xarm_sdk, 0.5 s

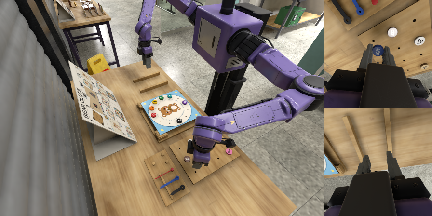R 459 -107 134, 0 0 -100, 17 -99 0, 40. L 437 534 75, 1 0 -100, -49 -87 -1, 26. Base. Camera 636 738 646, -21 -65 -73, -95 32 -2
right.set_servo_cartesian([458.6, -107.1, 133.7, 180.0, -0.1, 9.5])
right.set_gripper_position(362)
left.set_servo_cartesian([436.7, 534.3, 74.8, -179.6, -0.3, -29.5])
left.set_gripper_position(236)
base.move(0.0, 0.0, 0.0)

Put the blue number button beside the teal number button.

right.set_servo_cartesian([458.7, -107.2, 133.6, 180.0, -0.2, 9.5])
left.set_servo_cartesian([410.2, 414.8, 91.8, -180.0, 0.2, -17.0])
left.set_gripper_position(150)
base.move(0.2, -0.1, 0.0)
